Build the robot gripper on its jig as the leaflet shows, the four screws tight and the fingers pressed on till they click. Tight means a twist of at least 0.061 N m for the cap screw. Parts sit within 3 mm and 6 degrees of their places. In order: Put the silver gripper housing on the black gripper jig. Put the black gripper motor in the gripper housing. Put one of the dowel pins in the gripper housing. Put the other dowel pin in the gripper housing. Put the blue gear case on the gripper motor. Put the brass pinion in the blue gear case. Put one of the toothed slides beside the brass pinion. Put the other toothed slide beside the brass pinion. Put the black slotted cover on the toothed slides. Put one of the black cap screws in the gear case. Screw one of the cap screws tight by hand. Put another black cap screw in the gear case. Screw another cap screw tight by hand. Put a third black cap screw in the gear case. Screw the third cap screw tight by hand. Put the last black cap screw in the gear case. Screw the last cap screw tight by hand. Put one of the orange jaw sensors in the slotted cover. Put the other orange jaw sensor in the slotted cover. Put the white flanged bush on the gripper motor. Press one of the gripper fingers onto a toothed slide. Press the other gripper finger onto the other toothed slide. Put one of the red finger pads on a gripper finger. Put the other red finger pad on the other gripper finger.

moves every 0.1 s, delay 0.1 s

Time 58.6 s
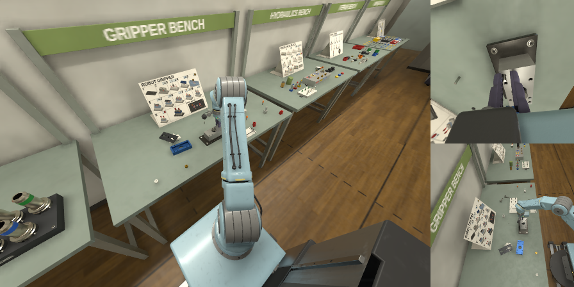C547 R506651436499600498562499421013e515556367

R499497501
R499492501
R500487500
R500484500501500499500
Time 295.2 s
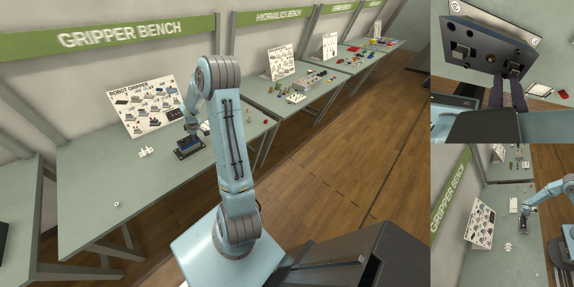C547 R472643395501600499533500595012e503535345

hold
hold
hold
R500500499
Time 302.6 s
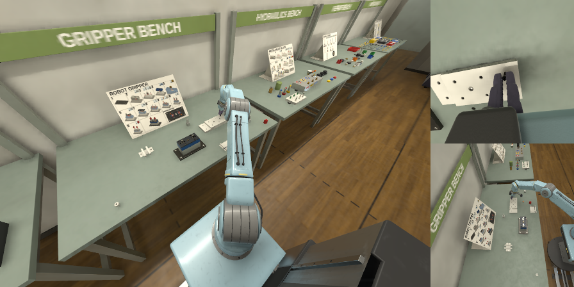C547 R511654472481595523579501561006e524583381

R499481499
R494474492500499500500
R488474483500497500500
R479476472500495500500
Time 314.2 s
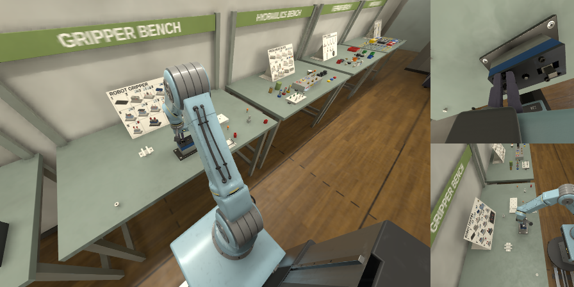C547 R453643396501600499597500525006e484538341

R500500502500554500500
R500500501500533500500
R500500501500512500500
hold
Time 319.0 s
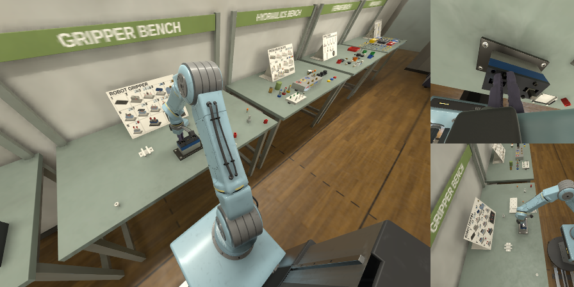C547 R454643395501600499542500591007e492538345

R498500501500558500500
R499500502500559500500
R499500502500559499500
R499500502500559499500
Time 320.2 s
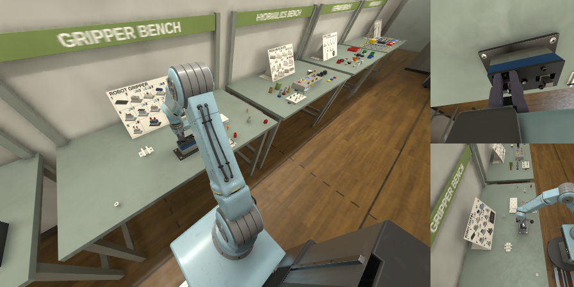C547 R453643395501600500573499569012e486538342

R502500500499449500488
R501500501500490500500
R499500501500535500500
R499500501500556500500
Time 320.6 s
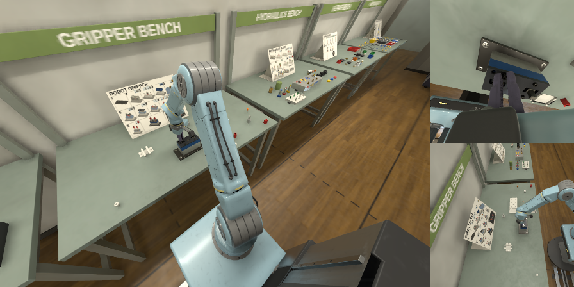C547 R454643395501600500541500591008e492538345

R499500501500559500500
R499500501500559500500
R499500501500559500500e485501492
R500500501500559500500
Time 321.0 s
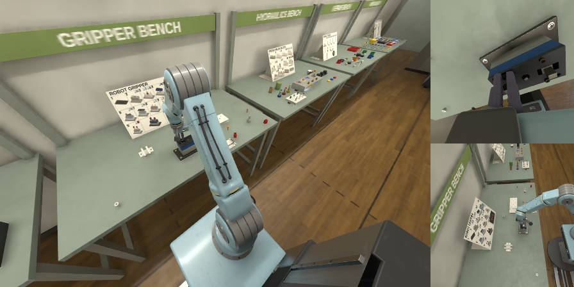C547 R453643396501600499597499526007e484538341

R500500501500551500514
R499500500500510500504
R498500498500465500500
R500500498500444500500
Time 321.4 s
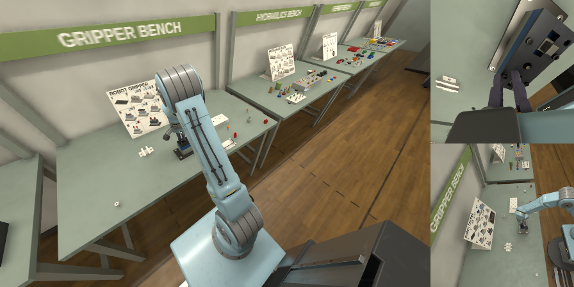C547 R453643396501600500599499487012e480539339

R501500498500440500500
R501500498500441500500
R502500498500442500500
R502500499500442500500
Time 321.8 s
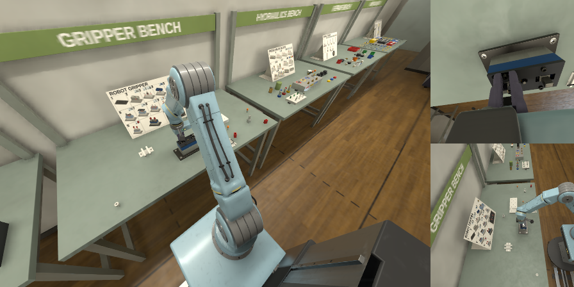C547 R453643395501600500573500569011e487538343

R502500500500445500500
R501500500500467500500
R501499500500488500500
hold
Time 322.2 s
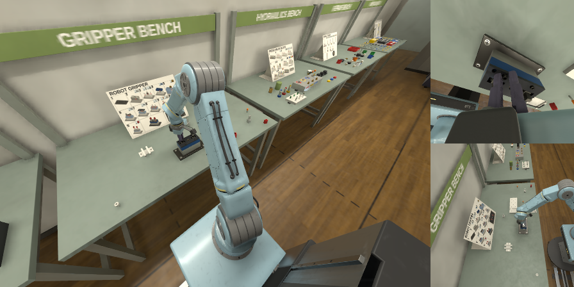C547 R454643395501600499518500598011e493539346

hold
R499500500500525500489
R498500501500550500500
R498500501500559500500
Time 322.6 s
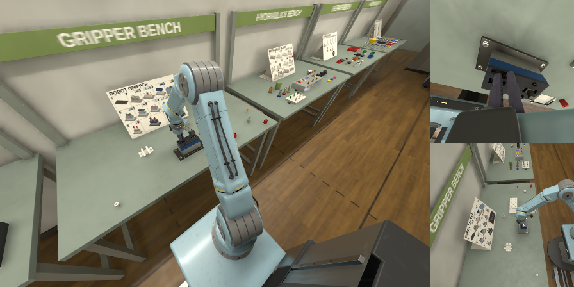C547 R454643395501600499542500591008e492538345

R498500502500558500500
R498500502500559500500
R499500502500559500500
R499500502500558499500
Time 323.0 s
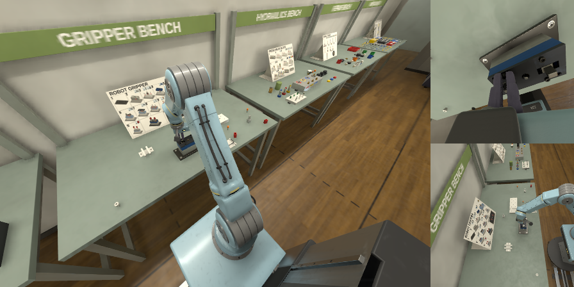C547 R453643396501600499597500524006e485538341

R499500502500550499514
R499500501500509500505
R499501499500465500500
R501500498500445500500
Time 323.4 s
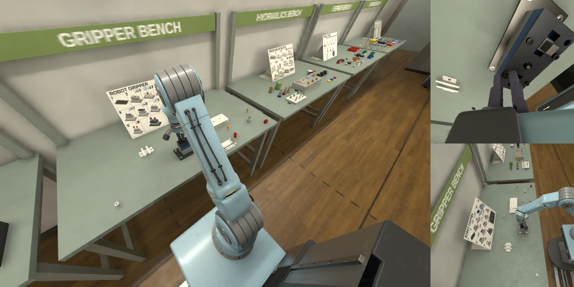C547 R453643396501600499599499487012e480539339

R500500497500441500500
R501500497500441500500
R502500498500441500500
R502500499500441500500
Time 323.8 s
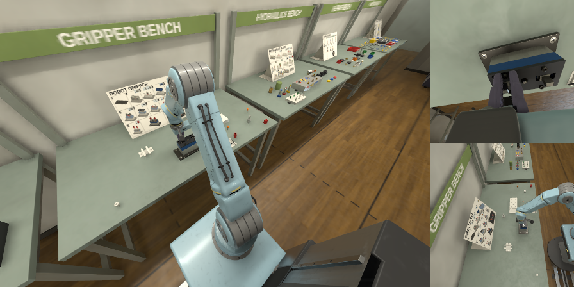C547 R453643395501600500573500569012e487538342

R502500500500450500488
R501500501500491500500
R499500501500535500500
R498500501500555500500
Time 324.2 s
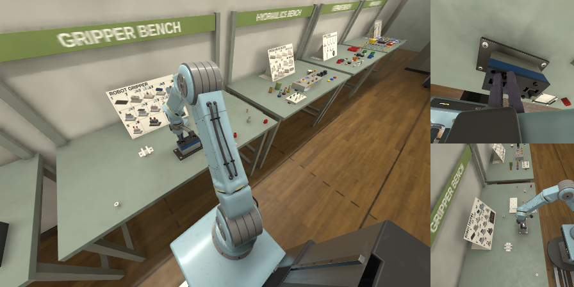C547 R454643395501600500542500591008e492538345

R498500501500560500500
R499500502500560500500
R499500502500559500500
R499500502500558500500
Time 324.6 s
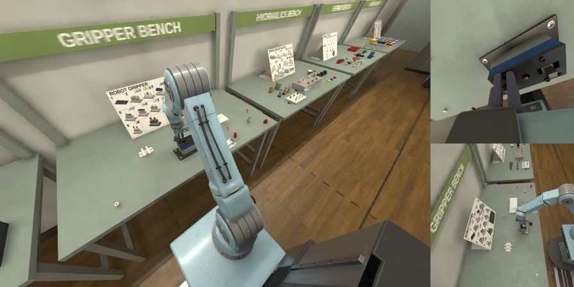C547 R453643396501600499597499524007e485538341

R500500502500550500515
R499500500500509500504
R499500499500465500500
R500500498500445500500
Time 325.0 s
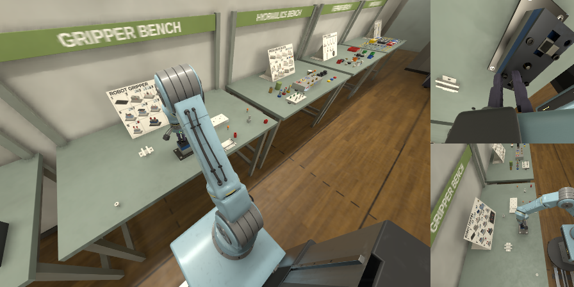C547 R453643396501600499599499487012e479539339

R500500498500440500500
R501500497500441500500
R502500498500442500500
R502499499500441500500
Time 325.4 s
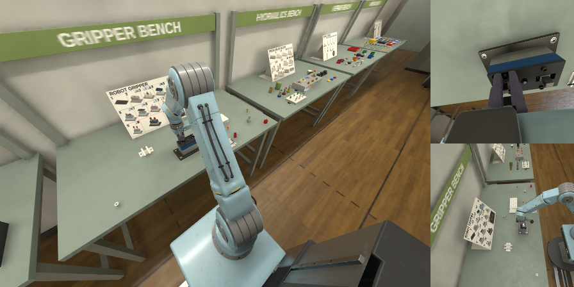C547 R453643395501600499573500568011e487538342

R502500500500449500489
R501500500500491500500
R499500501500535500500
R498500501500555500500
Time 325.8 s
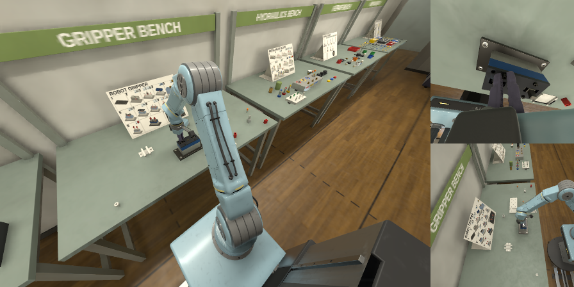C547 R454643395501600499542500591008e492538345

R498500501501559500500
R499500502501559500500e485500492
R499500502500559500500
R500500502500559500500
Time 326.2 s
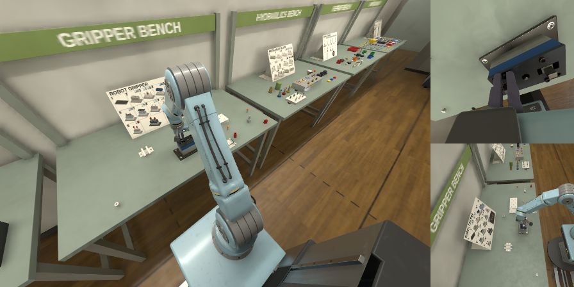C547 R453643396501600500597499525007e485538341

R500500502500550500514
R499500500500510500504
R499500499500465500500
R500499498500445500500
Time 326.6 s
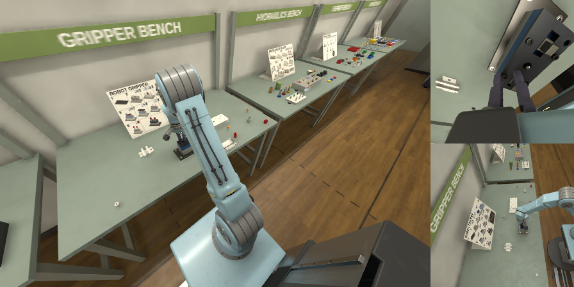C547 R453643396501600500599499487015e480539339

R500500498500441500500
R501500497499441500500
R502500498499441500500
R502500499500441500500
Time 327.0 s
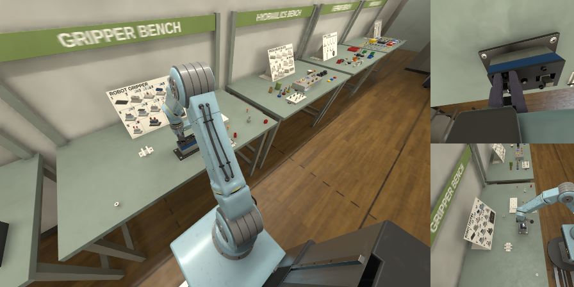C547 R453643395501600499573500569011e487538343

R502500500500450500489
R501500500500491500500
R499500501501535500500
R499500501501556500500
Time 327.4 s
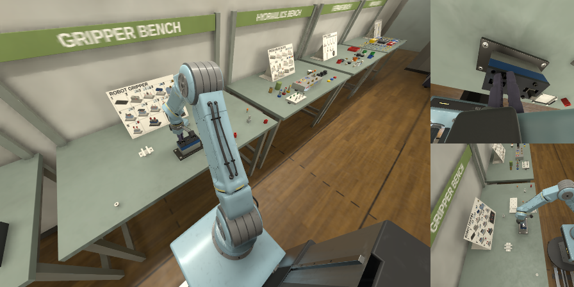C547 R454643395501600499542500591007e492539345

R499500501500559500500
R499500501500560500500
R499500501500559500500
R499500501500558500500
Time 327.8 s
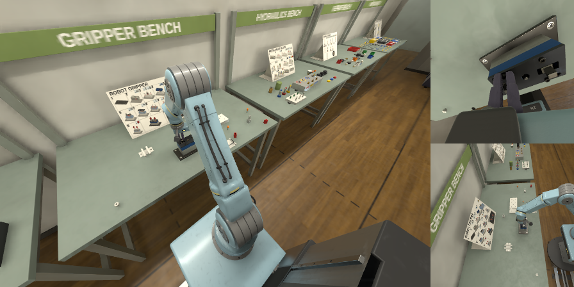C547 R453643396501600500597499524006e485538341

R500500501500550500514
R499500500500510500505
R498500499499466500500
R500500499499445500500
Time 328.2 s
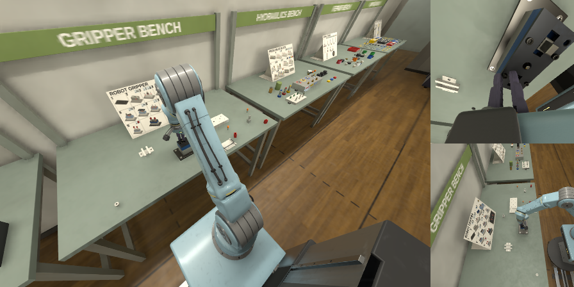C547 R453643396501600500599499486012e480539339

R501500498500440500500
R501499497500441500500
R502499498500441500500
R502500499500442500500
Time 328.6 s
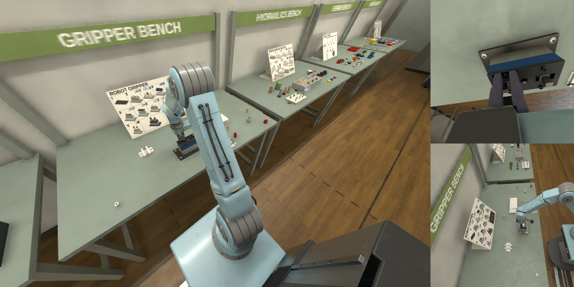C547 R453643395501600499572499569012e487538343

R502500500500450500488
R501500500500491500500
R499500501500535501500
R499500501500555500500
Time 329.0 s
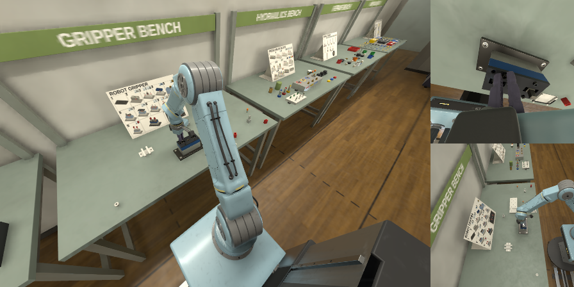C547 R454643395501600500542500591008e492538345

R499500501500560500500
R499500501500559500500
R499500502500559500500
R500500502500558500500
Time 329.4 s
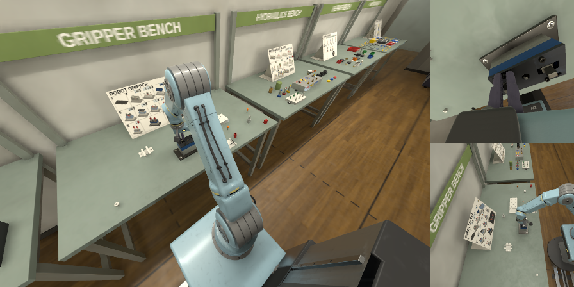C547 R453643396501600500597499524007e485538341

R500500502500554500500
R500500501500534500500
hold
hold
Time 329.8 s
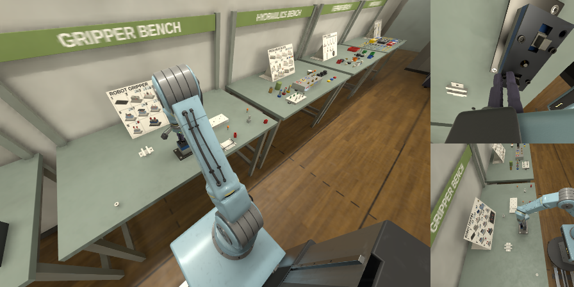C547 R453643396501600500593499462007e478539338

R499500500500500500500
hold
hold
R499500499500475500515
R498500498499450500504
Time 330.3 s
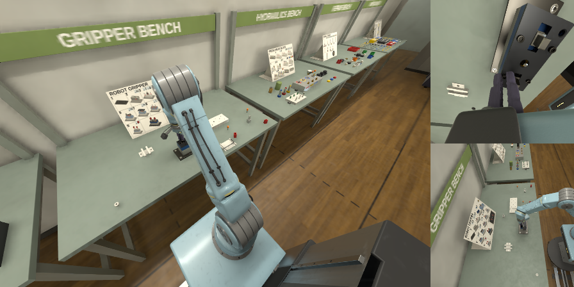C547 R453643396501600500594499466007e478539338

R498500497499441500500
R500500498500440500500
R502500498500441500500
R502500498500442500500
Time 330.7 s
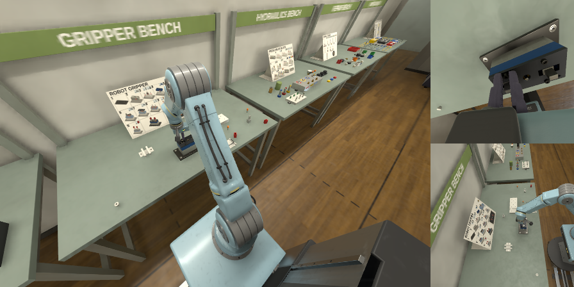C547 R453643395501600499586499551011e485538342

R502500499500442500500
R502500500500450501489
R501500500500490501500
R499500500500535500500
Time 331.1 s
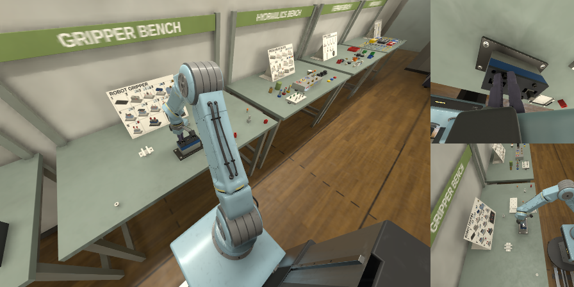C547 R454643395500600499528501596007e492539345

R499500501500556499500
R499500501500560500500e485500492
R499500501500560500500
R499500501500560500500
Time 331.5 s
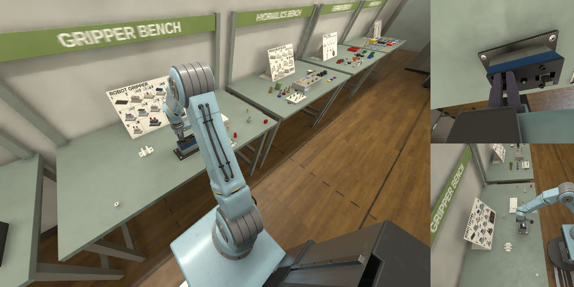C547 R453643396501600500589500546006e487538343

R499500501500559500500
R499500501500551500514
R499500500499510500505
R499500499499465500500
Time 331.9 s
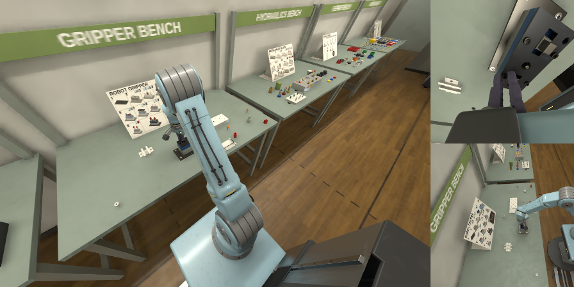C547 R453643396501600500596499473012e480539339

R501500499500445500500
R500499497500441500500
R501499497500441500500
R502500498500441500500
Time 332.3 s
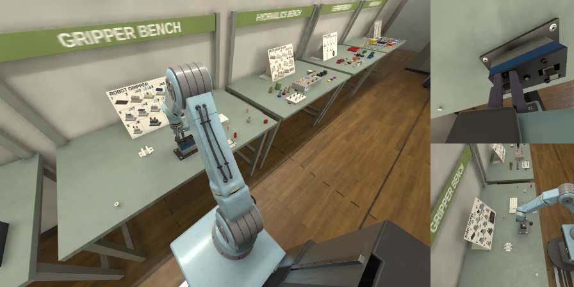C547 R453643395501600499586500550012e485538342

R502500499500441500500
R502500500500449500488
R501500501500491501500
R499500501500535500500
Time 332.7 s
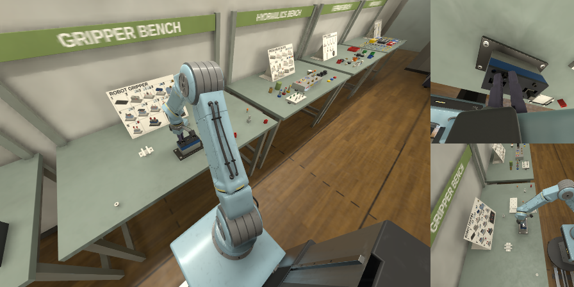C547 R454643395501600499528500596008e493538346

R498500501500555500500
R498500501500559500500
R499500502500560500500
R499500502500560499500
